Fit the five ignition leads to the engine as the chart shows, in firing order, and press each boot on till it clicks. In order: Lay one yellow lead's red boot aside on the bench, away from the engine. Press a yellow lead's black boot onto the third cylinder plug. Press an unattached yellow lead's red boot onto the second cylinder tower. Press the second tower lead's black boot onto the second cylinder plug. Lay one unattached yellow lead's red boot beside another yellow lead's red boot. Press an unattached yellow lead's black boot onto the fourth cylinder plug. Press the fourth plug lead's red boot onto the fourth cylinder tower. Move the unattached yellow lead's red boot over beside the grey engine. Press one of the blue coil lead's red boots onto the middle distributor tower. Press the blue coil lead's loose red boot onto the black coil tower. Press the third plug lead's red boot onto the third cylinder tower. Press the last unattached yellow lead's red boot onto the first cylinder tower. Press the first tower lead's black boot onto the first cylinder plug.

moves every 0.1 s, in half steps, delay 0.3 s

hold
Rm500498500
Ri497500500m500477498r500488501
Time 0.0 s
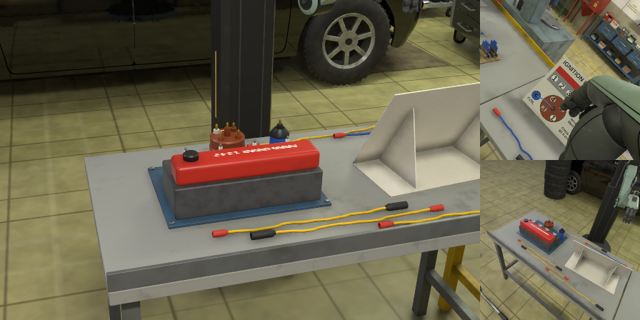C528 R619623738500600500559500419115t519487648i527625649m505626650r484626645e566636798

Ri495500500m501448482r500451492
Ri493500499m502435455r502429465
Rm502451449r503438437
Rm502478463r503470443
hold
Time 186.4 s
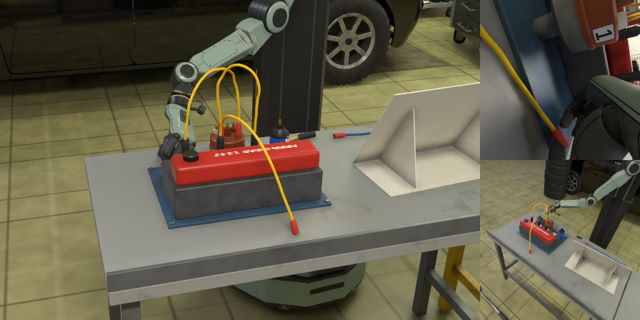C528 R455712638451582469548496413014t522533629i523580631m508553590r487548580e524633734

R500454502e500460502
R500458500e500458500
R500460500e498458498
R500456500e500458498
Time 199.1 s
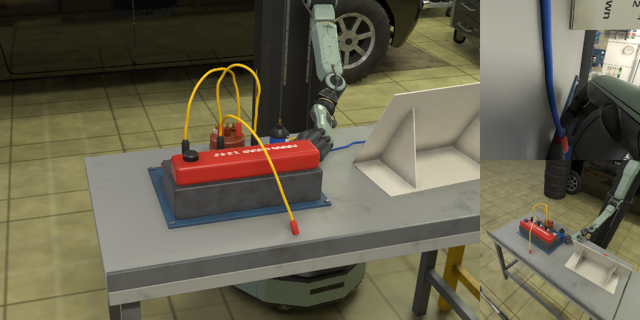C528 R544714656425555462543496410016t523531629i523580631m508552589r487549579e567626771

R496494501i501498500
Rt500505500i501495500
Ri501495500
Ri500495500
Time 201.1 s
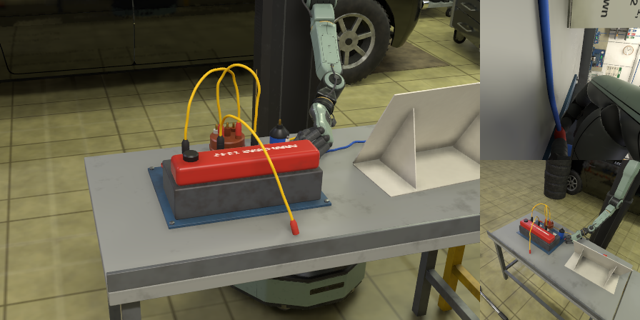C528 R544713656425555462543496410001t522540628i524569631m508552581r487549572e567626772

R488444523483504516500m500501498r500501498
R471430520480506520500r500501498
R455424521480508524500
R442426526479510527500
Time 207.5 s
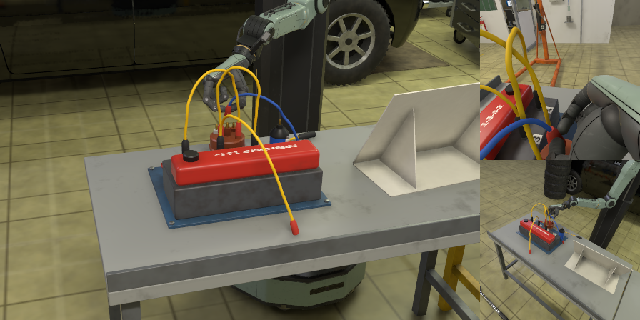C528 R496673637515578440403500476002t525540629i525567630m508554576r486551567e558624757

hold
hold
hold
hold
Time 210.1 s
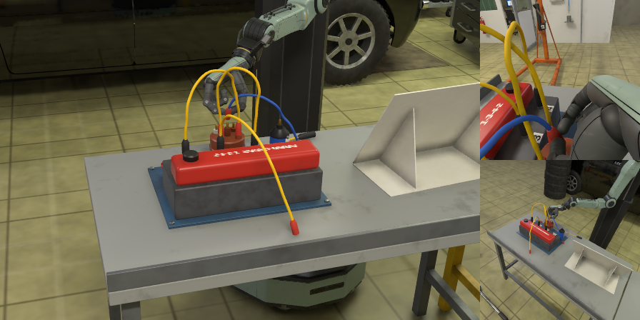C528 R496674637515578440403500476002t524540629i525567630m508554576r486551567e558624757

R499510504
R499510504
R499510506496502499500
R498514511491504496500
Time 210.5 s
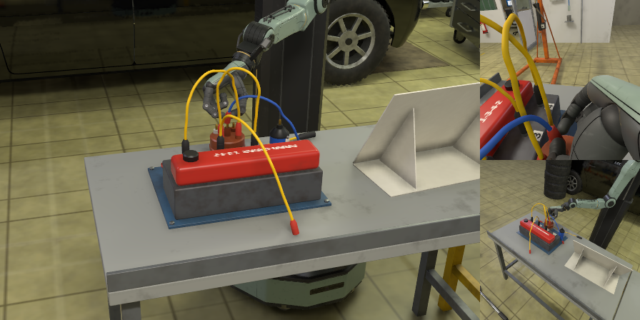C528 R496677636515578439403500476001t524540629i525567631m508554576r486551567e557624756

R498514513489504496500
R497506507491502498500
hold
R498504502
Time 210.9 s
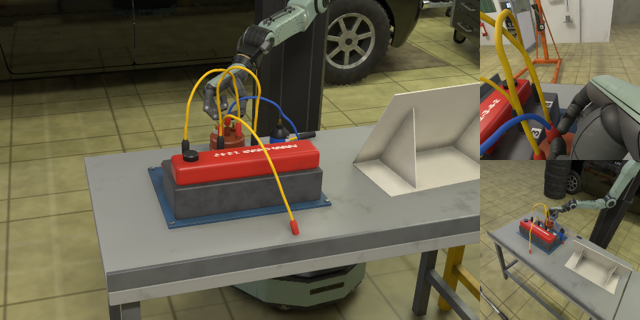C528 R496679637515576436403500477002t524540628i525567631m508554576r486551567e558624758

hold
hold
R500506500t500514493i502488493
R502508500
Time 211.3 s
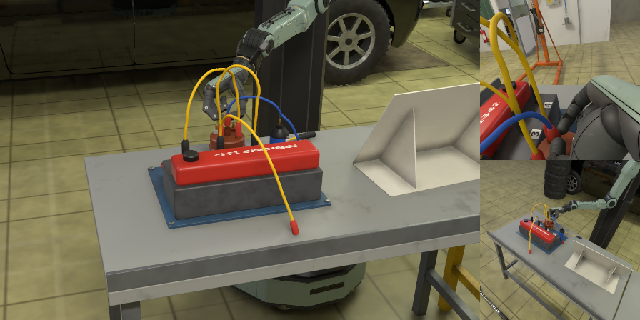C528 R495679638515573433403500478002t524540628i525567631m508554576r486551567e559625759

R502510500
R502514500
R502518502
R500520502
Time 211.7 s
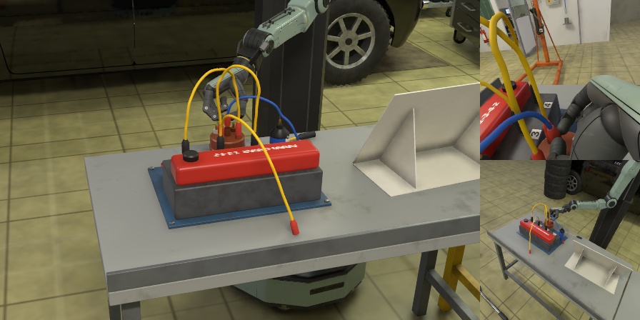C528 R495679638515573433402500478002t524540628i524567631m508554576r486551567e558625759

R500524502
R502526502
R502526502t500514494i503487493
hold
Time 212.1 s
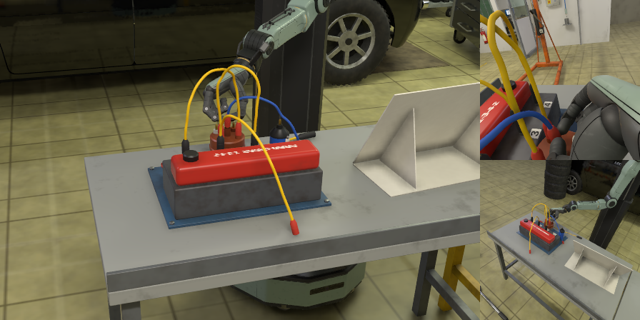C528 R495680638515572433402500478002t524540628i525567631m508554576r486551567e558624759

hold
hold
hold
hold
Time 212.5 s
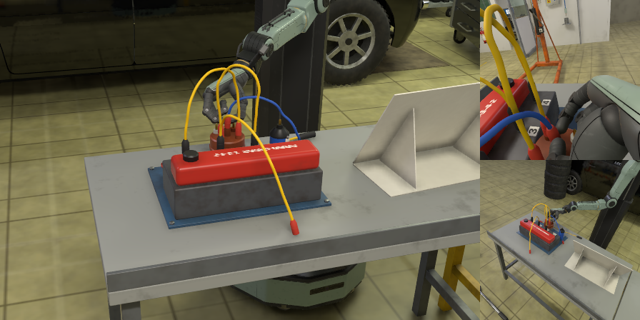C528 R495682639515572433402500478002t524539628i529567630m508554576r486551567e558625759

hold
hold
Rt502515493i497487492
hold
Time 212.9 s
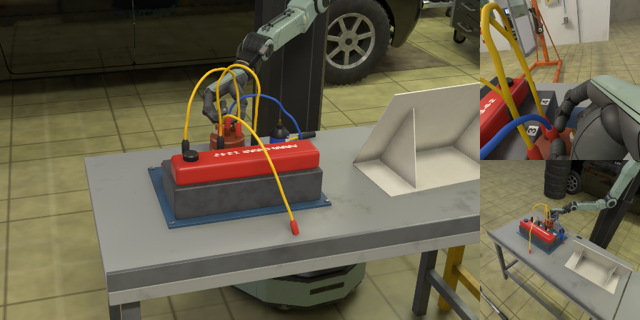C528 R495682639515572433402500478002t523539628i530567630m508554576r486551567e558625759

hold
R503508495
R501506496t503511495i498490494
Rt501504498i499497498
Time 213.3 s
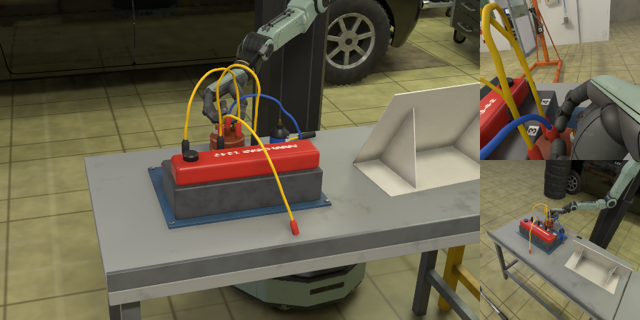C528 R495682639515572433402500478002t523539628i529567630m508554576r486551567e558624759

Rt500499500i501500500
Ri502501500
Rt500499500
Rt500498500i501502500
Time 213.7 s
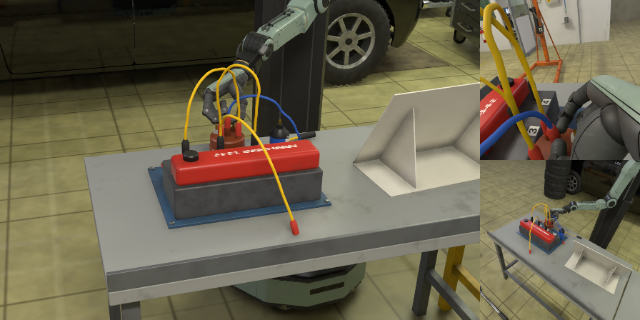C528 R495682638515573433402500478002t523539628i527567630m508554576r486551567e558624758

Rt500496500i500504500m500500501r500499501
Rt500494501i500506501
Rt500497500m500499502r500499502
Rt500501500i498504500m500499506r500499506
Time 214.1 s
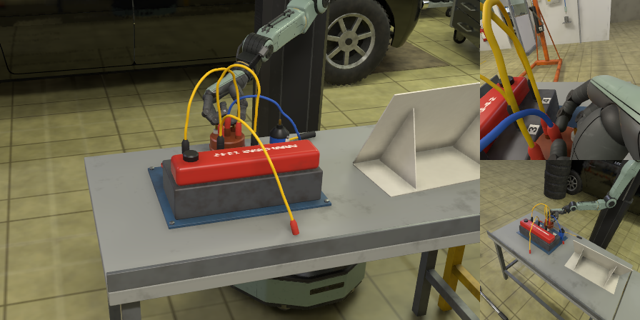C528 R495683638516573433402501478004t523538628i529568630m508554576r486551567e558624758

Rt500503500i497502500m500498509r500498507
Ri496501500m500498509r500498507
Ri497501500m500500507r500499506
Rt500501500
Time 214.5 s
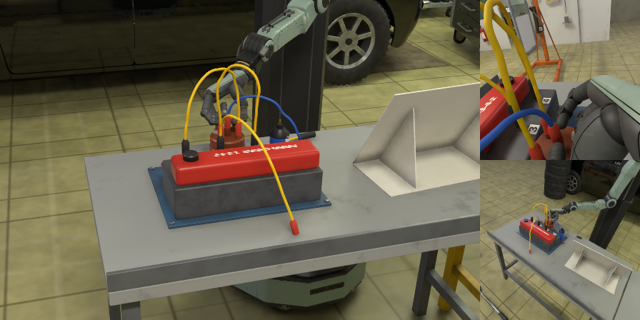C528 R495683638515573433402500478011t523534628i529574631m508554578r487550570e558624758

Ri499500500m500501503r500500503
R500496502i499500500
R500482508
R499468515498500500500
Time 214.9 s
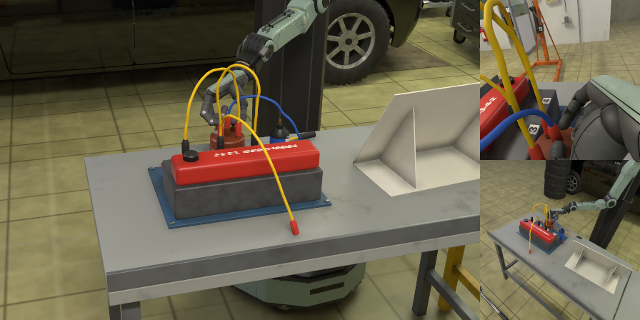C528 R495683638515573433402500478009t523536628i524576631m508553588r487548578e558624758

R498464519
R496462521t500498500i500502500
R497450525500502500500t499495500i499505500
R506440527504504497500
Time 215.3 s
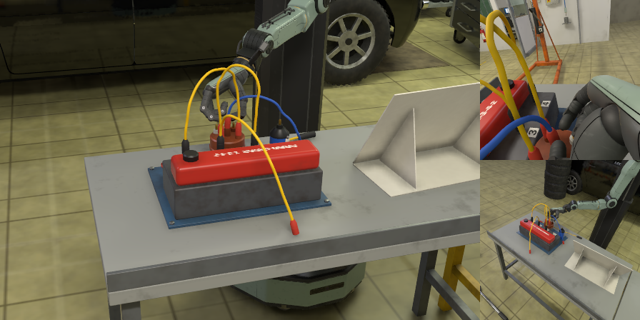C528 R495679640515573433402500478008t523537628i524576631m508553590r487548579e559625760

R535452523510512490500t500496500
R567476521517520484500
R579492517521524484500
R580504512522526485500
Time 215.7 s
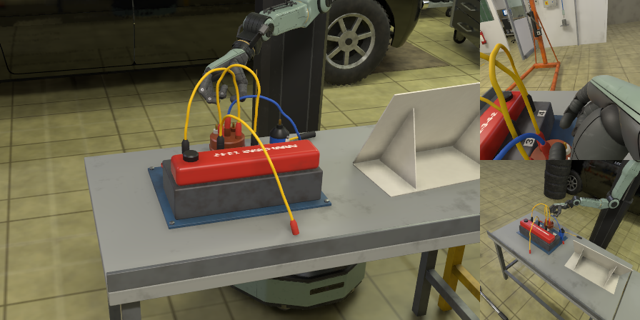C528 R495668645515573433402501480014t522533628i523580631m508553590r487548579e562625765

R579512509520528486500
R579518509518528488500
R579522507518528488500
R580526502518530488500
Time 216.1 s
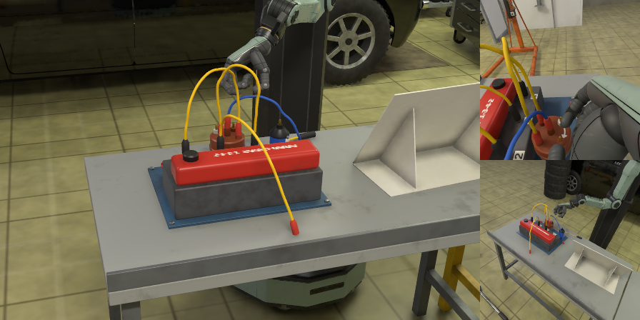C528 R511665650512580441401514498016t522531628i523581631m508553590r487548579e565626767

R577530499518530490500
R575532497518530490500
R575532497518532490500
R573532500517532493500
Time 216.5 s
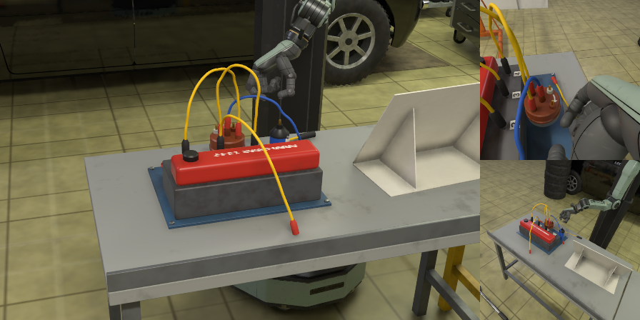C528 R528670652506586449405521523016t522531628i523581631m508553590r487548579e565625762

R571532500517530493500
R567530501517530493500
R557526501515526495500
R543520502511520496500
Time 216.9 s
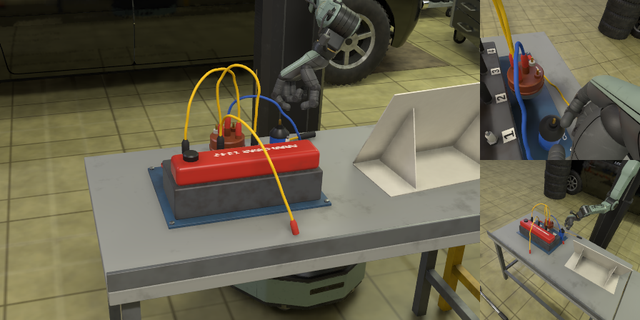C528 R543677652500591459415522548016t522531628i523581631m508553590r487548579e568623750

R525512501507510496500
hold
hold
hold
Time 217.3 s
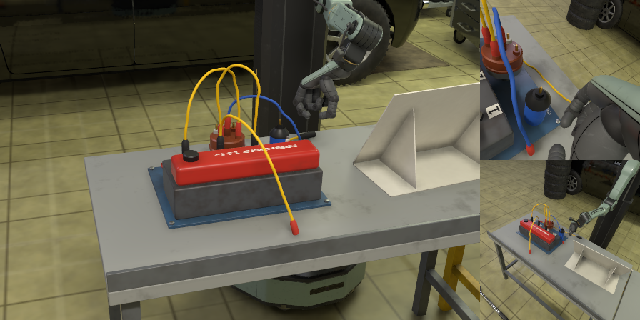C528 R556683652496595469427519565016t522531628i523581631m508553590r487548579e572620738

hold
R500510500e500512500
R500526500e500528500
R500540500e500540500
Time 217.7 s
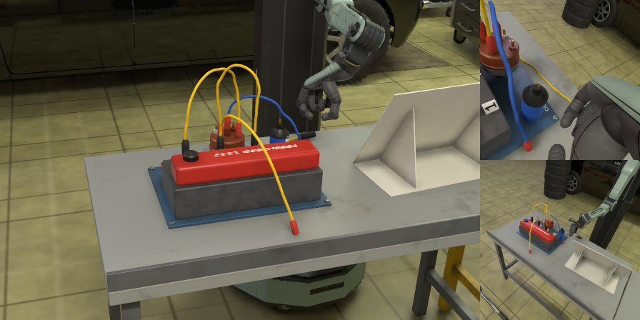C528 R557683653497595470428518566016t522531628i523581631m508553590r487548579e572619737

R500546500e500542500
R500544500e500542500
R500532500e500538502
R500516500e500522502
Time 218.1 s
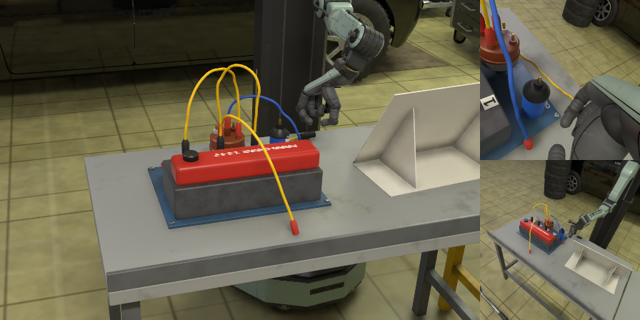C528 R557689653497595470428518566016t522531628i523581631m508553590r487548579e572624737

hold
hold
hold
hold
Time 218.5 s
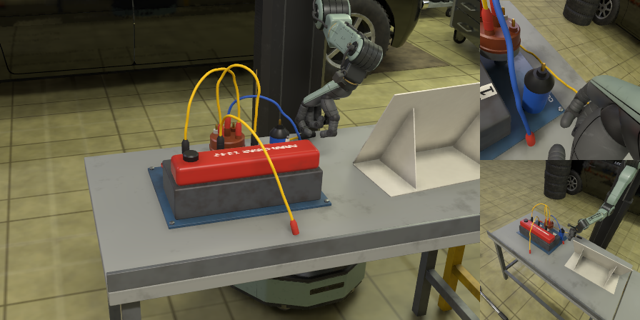C528 R557696653497595470428518566016t522531628i523581631m508553590r487548579e572632737

R492518489505510503500
R484536481507518507500t500503500i501497499m500500499
R483538477509518506500t500501500i500499500m499500500
R486536480507516505500t500502500i500497499
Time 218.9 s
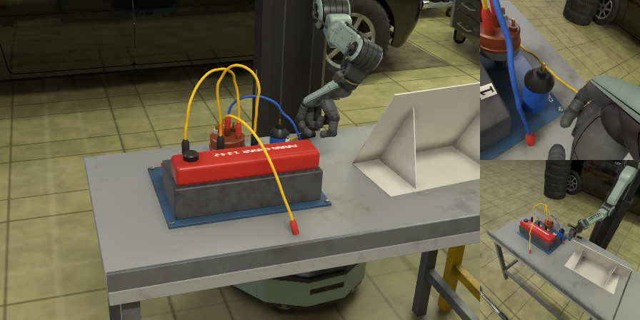C528 R556696652497596471428518567016t522531628i523581631m508553590r487548579e572632737

R486534482507516505500i500501500
R487534486
R489534488
R490534492
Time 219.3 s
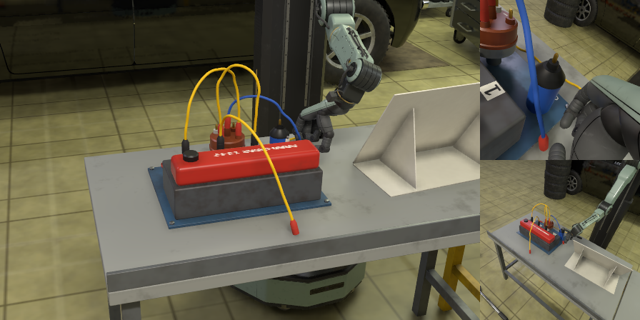C528 R552705648488597478437510577013t522533628i523579630m507553589r487548579e572626724

R493524493t500499500
R495512497
hold
hold
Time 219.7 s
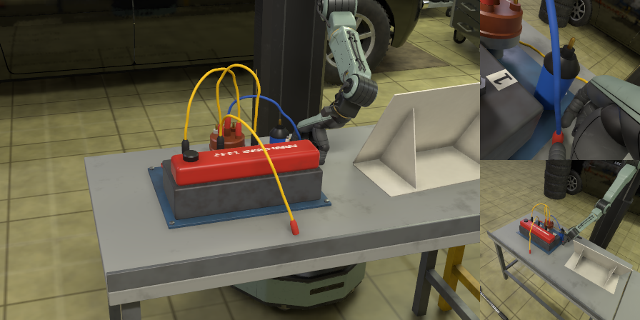C528 R550713646487597479439509579013t522534628i523580630m507553589r487548579e572619714

hold
R500500498
R498498498t500501500i500499500
R498498498t500505500i500495500
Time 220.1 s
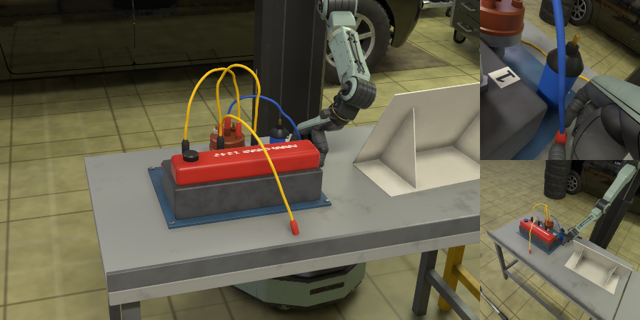C528 R550713645487597479439509579014t522533628i523580630m507553589r487548579e572618712

hold
Ri500495500
Ri501495500
Ri501495500
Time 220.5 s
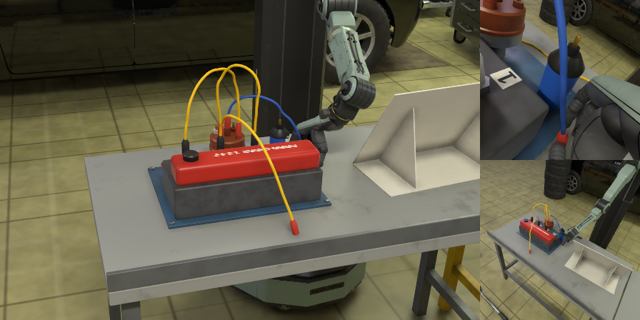C528 R549713645487597479439509579011t522535628i523578630m507553589r487548579e572618712

Rt500501500i501495500
Rt500502500i500495500
Rt500503500i500495500
Rt500501499i500498499
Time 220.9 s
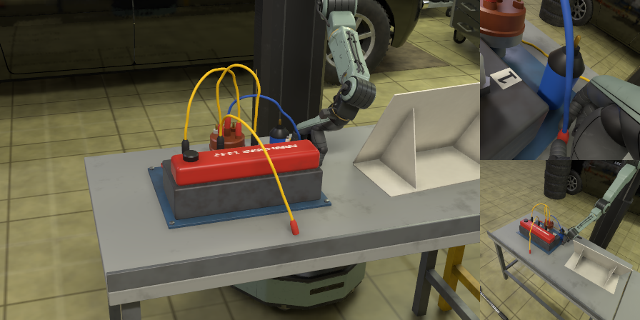C528 R549713645487597479439509579005t522538628i524572631m507553589r487548579e572618712

Rt500506497i501494496m501500497r500501497
Rt501510495i502490494m501500496r500500496
Rt501511495i502490494
Rt501512495i502488494m500500496r500500497
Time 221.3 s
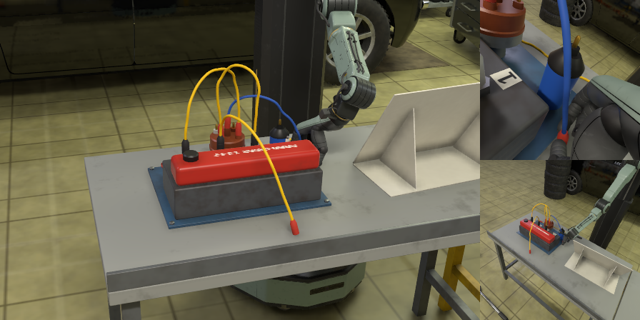C528 R549713645487597479439509579003t522538629i524570631m507553589r487548579e572618712

R502496502500502500500m500500496r500500497
R509478506498504502500r500500497
R516458511497502505500t502512495m500500496r500501497
R513444512495498507500m500500496r500501497
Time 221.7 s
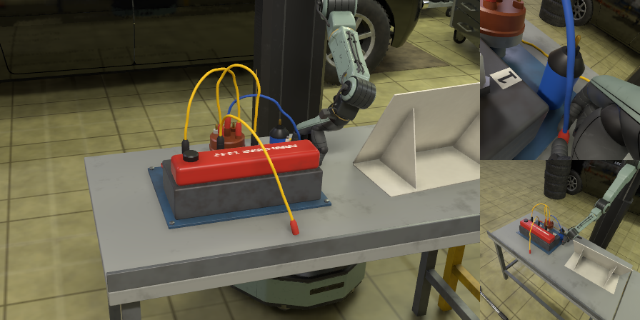C528 R549713645487597479439509579002t522540628i524569630m508553584r487548575e572618712

R504436509495494507500
R495432507494490509500m500500497r500501497
R489430504492482512500
R480430504491476514500m500501498r500501498
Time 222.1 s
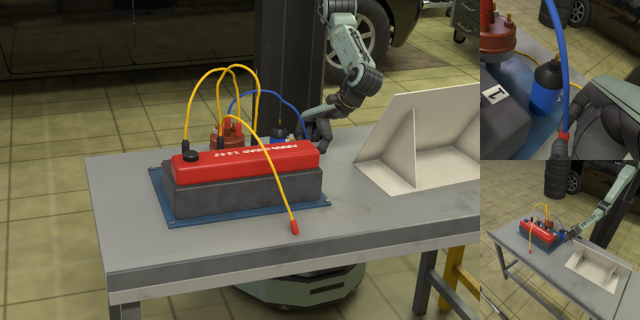C528 R552703647484596476439509579002t522540628i524569631m508553579r487549571e573623719

R467426507491474516500
R453424511493472516500m500501499r500502499
R439436512493472516500
R431454514491474516500
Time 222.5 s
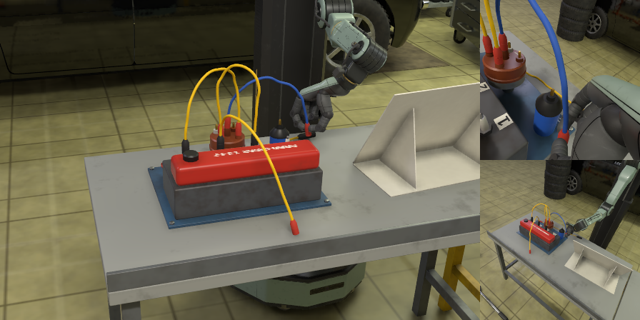C528 R548687648480593468427508568002t522540628i524569631m508553577r487550568e573629731

R442480514493478516500
R457502511494484511500
R478506504495492507500
hold
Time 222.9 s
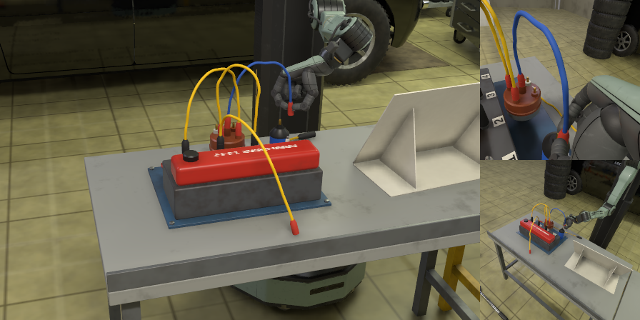C528 R535675650478588459415503552002t522540628i524569631m508554576r486552568e569634745

hold
hold
hold
hold
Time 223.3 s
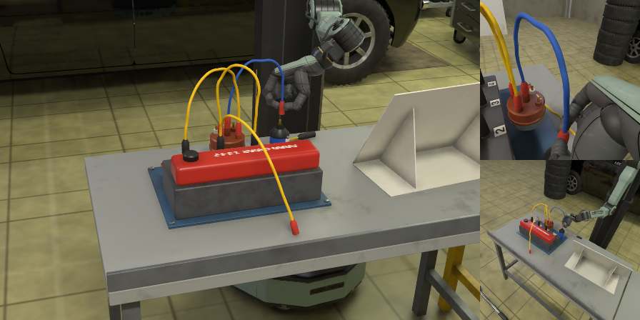C528 R531676651477587456412500547002t522540628i524569631m508554576r486552568e568636751

hold
R500502500
R496506501
R494508501
R494508501
R494508499
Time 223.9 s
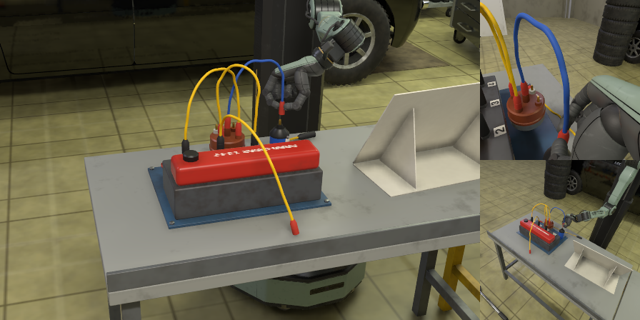C528 R531676651476587456412500547002t522540628i524569631m508554576r486552568e568636751

R496508499
R498510500
R498512500
R498512500
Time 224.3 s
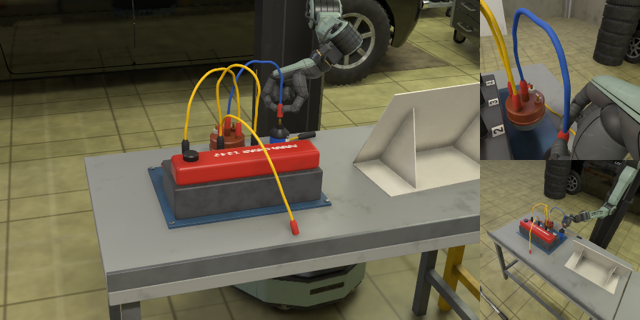C528 R530678651476587456412500547002t522540628i524569631m508554576r486552568e568636751

R500510498
R500514498
R498498500
Rt502511496
